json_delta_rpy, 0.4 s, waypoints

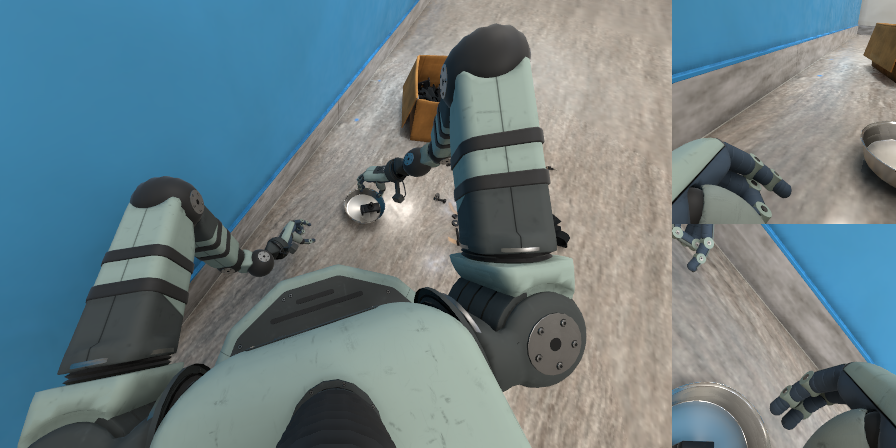R 481 -249 138, 0 0 -100, 73 68 0, 45, tips 13 10 104, 20 68 105, 5 68 105, -8 33 55. L 429 -29 74, -1 -78 -62, -100 1 0, 30, tips 12 -10 104, 12 -69 105, 5 -37 62, -9 -34 55. Head -17 63. Camera 113 -19 736, 43 -13 -89, -30 -96 0

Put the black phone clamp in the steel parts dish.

{"right": {"position": {"x": -19.6, "y": -3.2, "z": 34.2}, "rotation": {"roll": 0.0, "pitch": 0.1, "yaw": 0.1}, "thumb": {"thumb_x": -0.2, "thumb_y": -0.2, "thumb_z": 0.0}, "index": {"index_x": 0.0, "index_y": 0.7, "index_z": -0.2}, "middle": {"middle_x": 0.0, "middle_y": 0.8, "middle_z": 0.6}, "ring": {"ring_x": 0.0, "ring_y": 0.0, "ring_z": 0.1}}, "left": {"position": {"x": 0.0, "y": 0.1, "z": 0.0}, "thumb": {"thumb_x": 0.1, "thumb_y": 0.1, "thumb_z": 0.0}, "index": {"index_x": 0.0, "index_y": 0.1, "index_z": 0.0}, "middle": {"middle_x": 0.0, "middle_y": 0.0, "middle_z": 0.1}, "ring": {"ring_x": 0.0, "ring_y": 0.0, "ring_z": 0.1}}}
